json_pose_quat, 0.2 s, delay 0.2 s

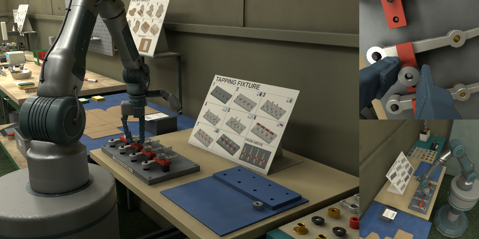R 435 230 66, 0 1 -100, 81 -58 0, 26. Base. Camera -344 -984 560, 60 75 -28, 78 -63 -3
{"arm": {"position": [0.435, 0.230, 0.066], "rotation": [0.003, -0.889, -0.458, -0.002], "gripper": 0.026}, "base": [0.000, 0.000, 0.000]}

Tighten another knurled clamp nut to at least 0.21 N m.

{"arm": {"position": [0.433, 0.228, 0.066], "rotation": [0.002, -0.933, -0.359, 0.002], "gripper": 0.041}}
